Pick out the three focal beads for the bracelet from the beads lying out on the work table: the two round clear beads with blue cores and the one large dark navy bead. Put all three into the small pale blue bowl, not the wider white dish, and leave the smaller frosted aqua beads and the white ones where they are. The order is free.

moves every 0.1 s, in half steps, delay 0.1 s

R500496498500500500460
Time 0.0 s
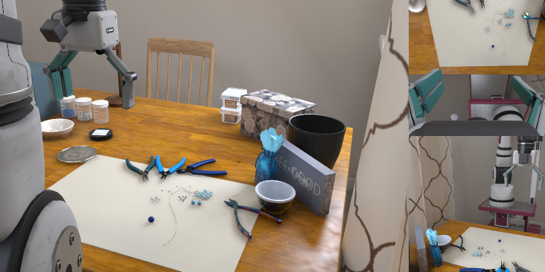C524 R455552398500600499593500462120e460453319

R508508498500498500460
R522528498500492500460
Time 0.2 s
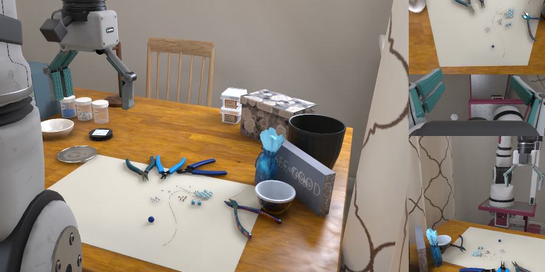C524 R455553398500600499593500463102e460453319

R536552500500486500460
R546570503502480500460
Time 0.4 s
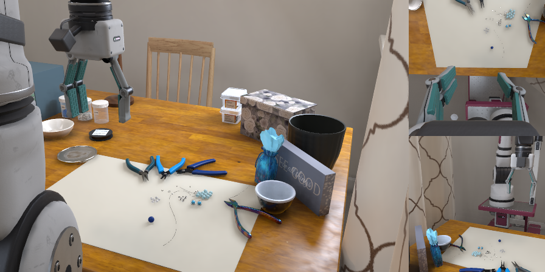C524 R458557398500600499594500466073e461453320

R548582501502478500464
R546586501502478500500
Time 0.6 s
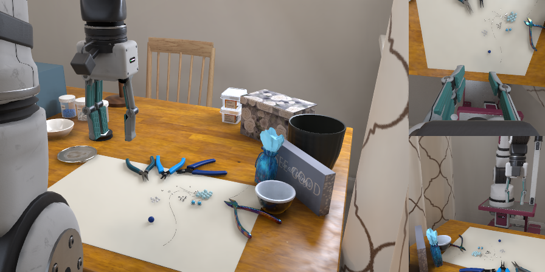C524 R463566399500600499597500474035e462454324

R540590500502476500500
R536592500502476498500
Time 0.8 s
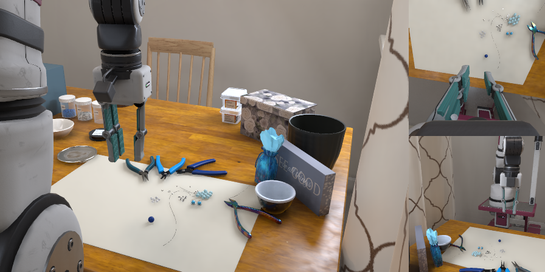C524 R468576399500600499598500482029e463456330

R528588500502478498500
R520580500502478500500
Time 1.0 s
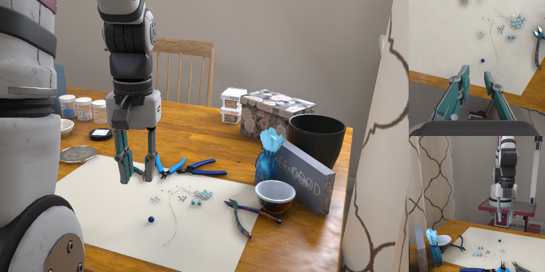C524 R472587399500600500600500491029e466459338

R512562500502480500500
R508542498500486500500
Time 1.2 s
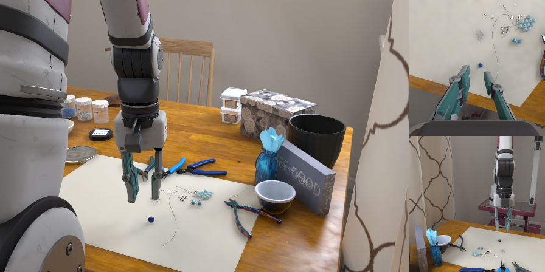C524 R474597399500600500600500501029e469464347

R504522498500492500500
hold
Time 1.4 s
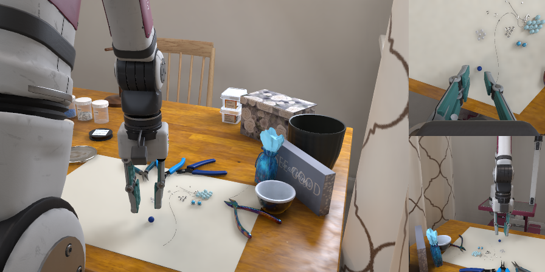C524 R474600399500600499600500504029e470465349

hold
hold
hold
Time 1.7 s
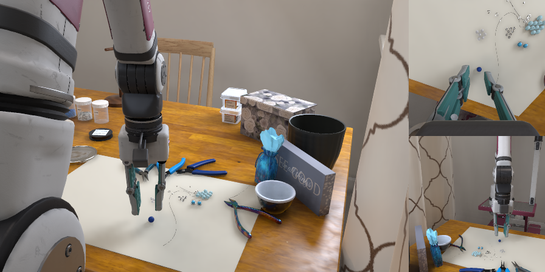C524 R474600399500600500600500505029e470466350

hold
R500494498
hold
R500494496
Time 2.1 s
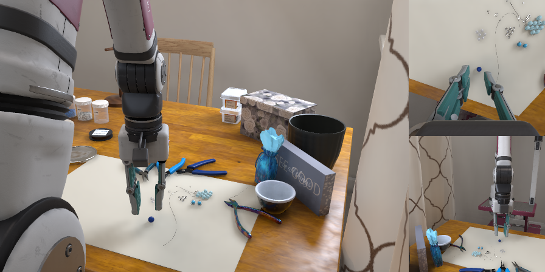C524 R474600399500600500600500505029e470465350

hold
R500496498
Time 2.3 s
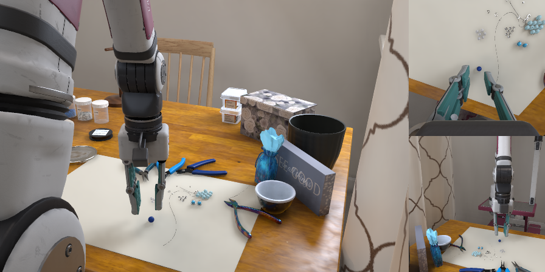C524 R474600399500600500600500505029e470465349

R500500500
R506516502
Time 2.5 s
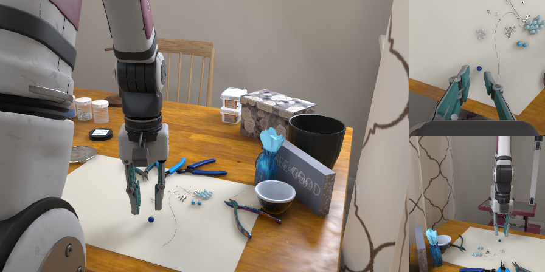C524 R474600399500600500600500505029e470465349

R510530504
R508530502
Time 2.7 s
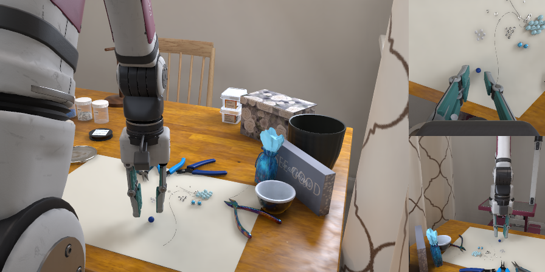C524 R475603399500600500600500505029e470466351

R502522500502498498500
R500514498
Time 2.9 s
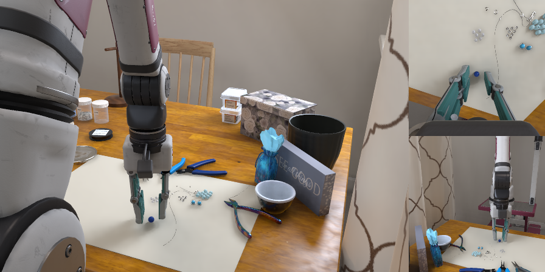C524 R476606400500600500600500505029e471468354

R500508498
hold
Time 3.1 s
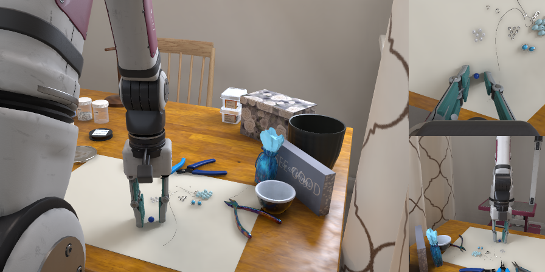C524 R476608400501600500600499506029e471470356

hold
R498496498500500500479
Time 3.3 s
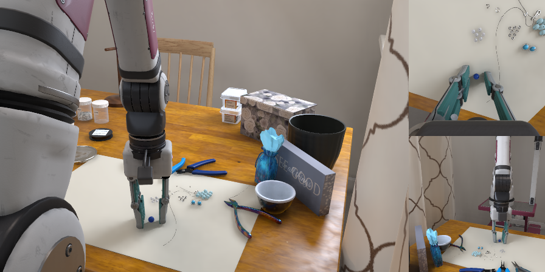C524 R476608400501600500600499506029e471470356

hold
R500496498
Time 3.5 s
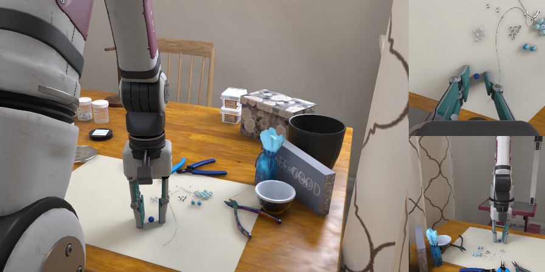C524 R476608400501600500600499506024e471470356

hold
hold
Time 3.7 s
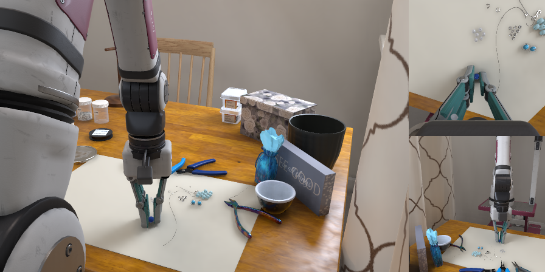C524 R476608400501600500600499506009e471470356

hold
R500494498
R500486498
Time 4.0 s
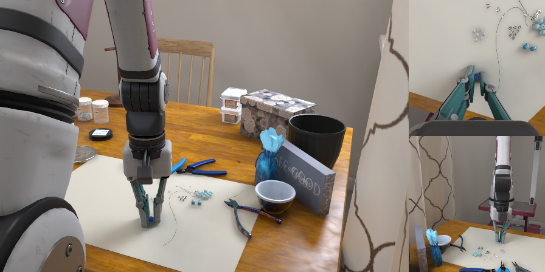C524 R476608400501600500600499506009e471470356

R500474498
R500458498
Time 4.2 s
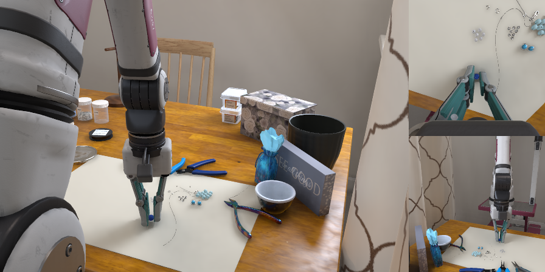C524 R476607399501600500600499506009e471469355

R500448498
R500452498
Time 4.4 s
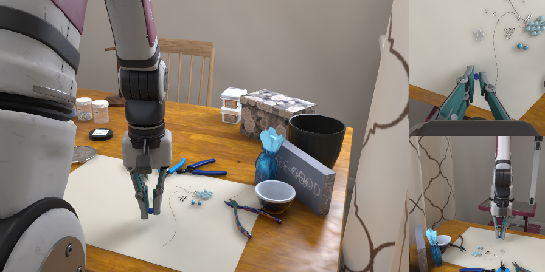C524 R476602399501600500600499506010e470467352

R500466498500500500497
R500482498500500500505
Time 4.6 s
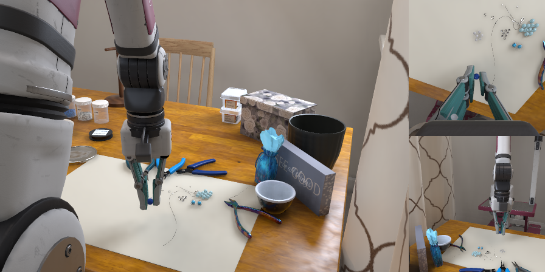C524 R476597400501600500600499506010e470464348

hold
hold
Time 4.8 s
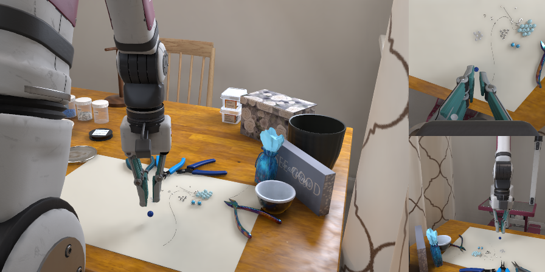C524 R476596399501600500600499506010e470464347

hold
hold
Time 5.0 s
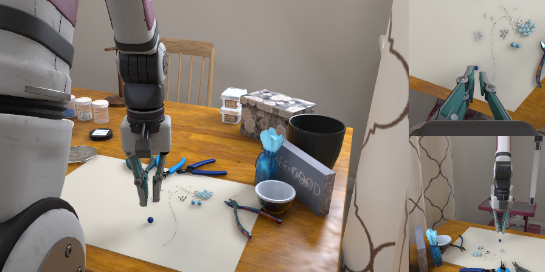C524 R476596399501600500600499506010e470464347

R500504498500500500519
R498514496
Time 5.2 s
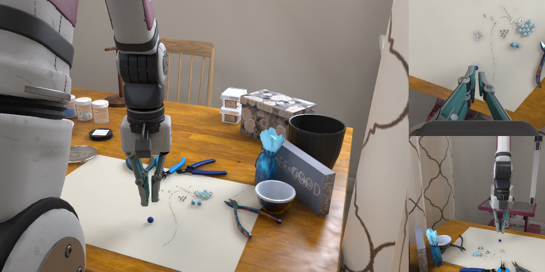C524 R476596399501600500600499506008e470464347

R498522496
R500524498
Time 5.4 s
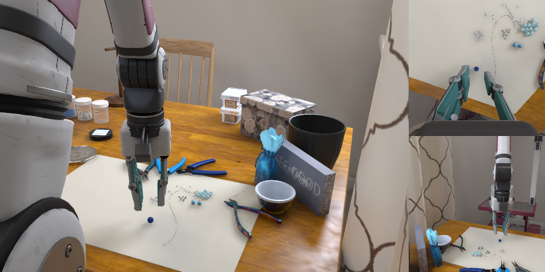C524 R475600399501600500600499506029e470465349

R500524498
R500524498
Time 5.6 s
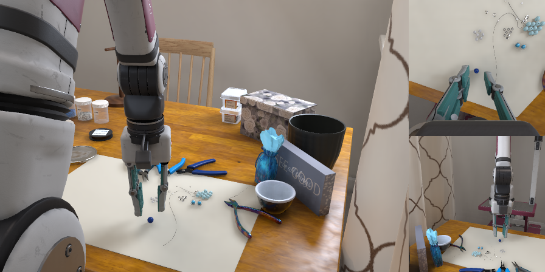C524 R476603399501600500600499506029e470467352

R500522498
R500520498
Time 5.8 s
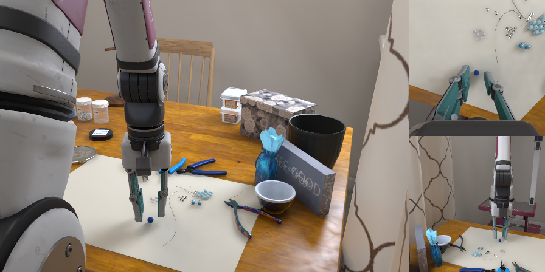C524 R476605399501600500600499506029e470467353

R500514498
R500508498
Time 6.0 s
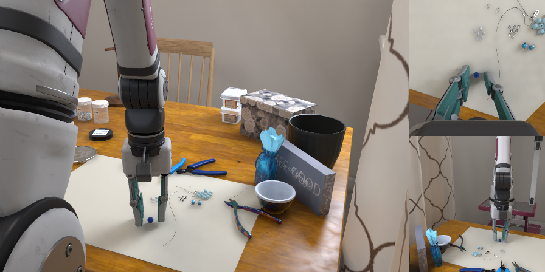C524 R476607399501600500600499506029e471469355

R500502498
hold
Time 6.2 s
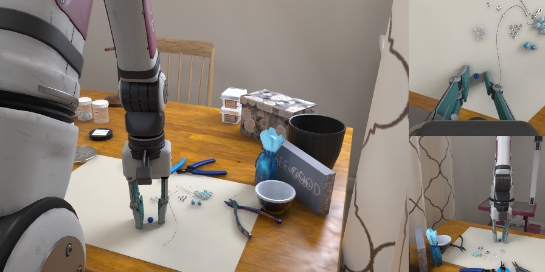C524 R476608399501600500600499506029e471470356

hold
R500496498500500502477
hold
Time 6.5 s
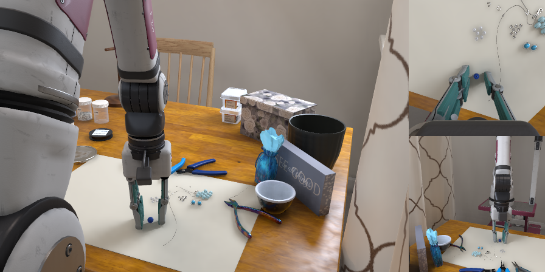C524 R476608399501600500600499506029e471470356

hold
hold
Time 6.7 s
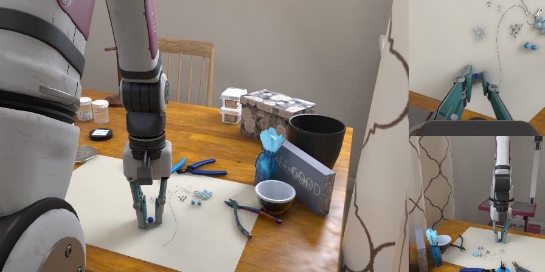C524 R476608399500600500600500506010e472470356

hold
hold
R500496500500500500504
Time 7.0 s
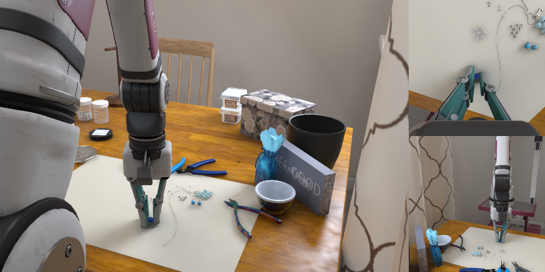C524 R476608399500600500600500506009e472470356

hold
hold
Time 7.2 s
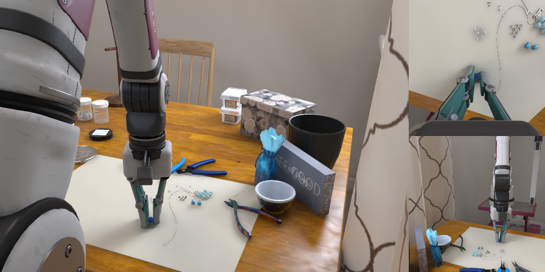C524 R476608399500600500600500506009e472470356

hold
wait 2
R500486496
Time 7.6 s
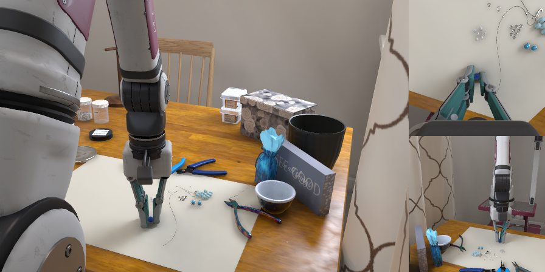C524 R476608399500600500600500506009e472470356

R500474496
R498460498
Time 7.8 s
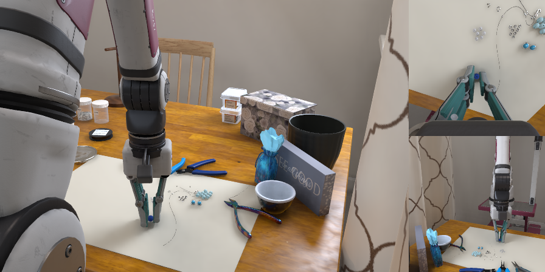C524 R476606399500600500600500506009e471468354

R498450500
R500452498500500498500
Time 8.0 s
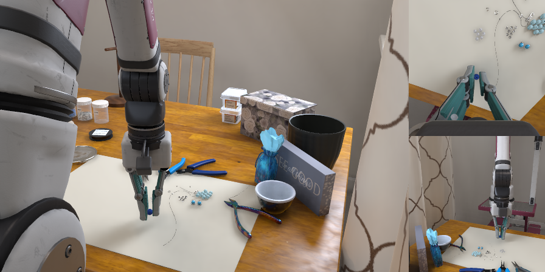C524 R475602399500600500600500506009e471467352

R500464498
R500480498
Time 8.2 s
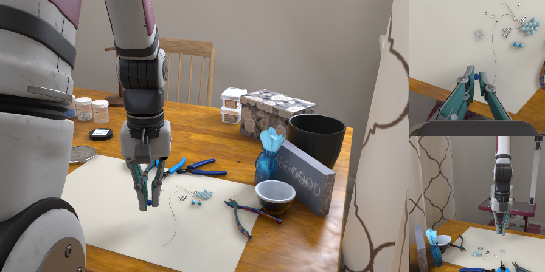C524 R475598399500600500600500506009e470465348

R500492498
hold
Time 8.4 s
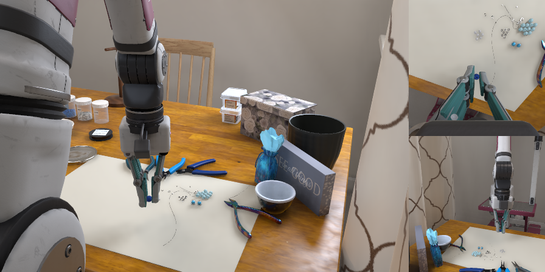C524 R475596399501600500600499506009e470464347

hold
R524492504500494500500
R550488511500484500500
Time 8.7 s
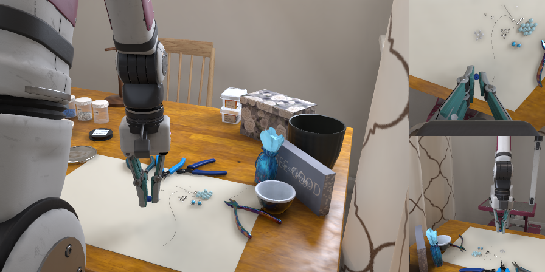C524 R476596399501600500600499506009e470464347

R572486517500476502500
R590486521500470500500
